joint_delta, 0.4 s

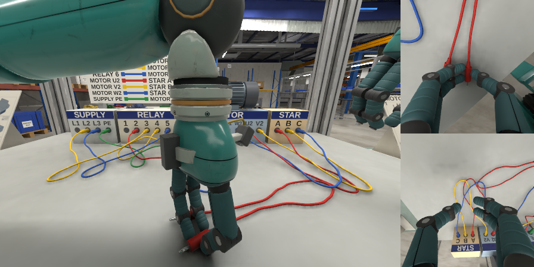R joints 82 92 -53 122 93 -84 -37, 441 -311 148, 23 0 -97, 1 100 0, 22, tips 0 -20 146, 12 19 147, -12 19 147. L joints 89 34 -70 116 80 -94 132, 343 -1 16, -1 0 -100, -84 -54 1, 9, tips 0 15 145, 12 -11 146, -12 -11 146. Torso joints 452. Base. Head 0 15. Camera 199 0 184, 97 0 -26, 0 -100 0

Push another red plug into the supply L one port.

R500501500501500500500501t500499500i500500500m500500500 L518504519507526484507491t500489495i500507497m500507497 B500500500
